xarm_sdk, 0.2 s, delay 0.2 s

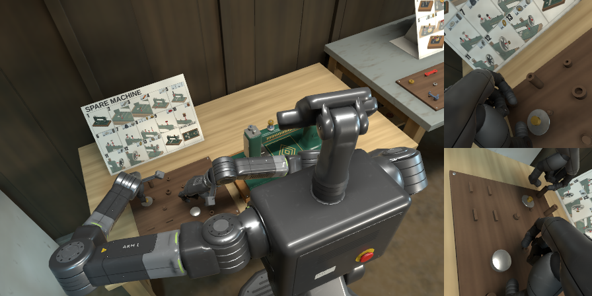R 357 229 54, -2 4 -100, 59 81 2, 32, tips 15 14 109, 15 80 110, 7 43 74, -10 40 66, -21 39 60. L 479 402 62, 0 0 -100, -100 0 0, 15, tips 17 -26 106, 17 -69 107, 6 -43 74, -10 -40 66, -21 -39 60. Base. Camera -276 295 1036, 64 -18 -75, -36 -93 -8
right.set_servo_cartesian([356.6, 228.7, 54.0, 179.0, -2.2, 144.1])
right.set_gripper_position(287)
right.move_thumb(15.1, 14.3, 108.6)
right.move_index(15.3, 80.3, 110.0)
right.move_middle(6.5, 43.1, 73.8)
right.move_ring(-9.8, 40.4, 66.1)
right.move_little(-20.9, 38.7, 59.9)
left.set_servo_cartesian([478.7, 402.5, 61.5, 179.9, -0.2, -89.9])
left.set_gripper_position(137)
left.move_thumb(17.0, -25.5, 106.2)
left.move_index(17.2, -68.7, 107.4)
left.move_middle(6.1, -43.3, 73.9)
left.move_ring(-9.6, -40.2, 65.8)
left.move_little(-21.2, -38.8, 59.6)
base.move(0.0, 0.0, 0.0)

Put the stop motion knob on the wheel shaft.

right.set_servo_cartesian([358.1, 243.3, 48.2, 179.9, 0.1, 145.2])
right.set_gripper_position(284)
right.move_thumb(15.1, 14.4, 108.4)
right.move_middle(6.5, 43.1, 73.9)
right.move_ring(-9.9, 40.5, 65.7)
right.move_little(-20.7, 38.6, 60.0)
left.set_servo_cartesian([479.6, 402.1, 55.2, 180.0, -0.2, -89.8])
left.set_gripper_position(136)
left.move_thumb(16.9, -25.7, 106.2)
left.move_middle(6.1, -43.3, 74.0)
left.move_ring(-9.6, -40.1, 65.1)
left.move_little(-20.9, -39.2, 58.9)
base.move(0.0, 0.2, 0.0)
